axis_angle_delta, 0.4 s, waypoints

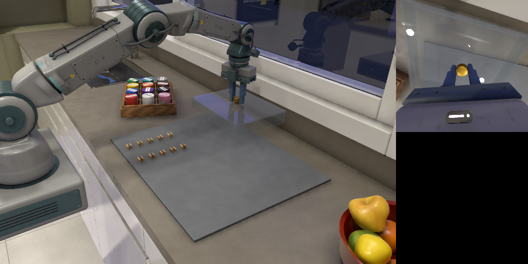R 751 10 106, 0 0 -100, 29 -96 0, 27. Base. Camera 12 -847 563, 49 74 -46, 83 -56 0

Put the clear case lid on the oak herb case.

position: -0.2 0.4 2.7; rotation: -0.03 0.02 -1.00 0.5; gripper: 1.6
base: 0.0 0.0 0.0
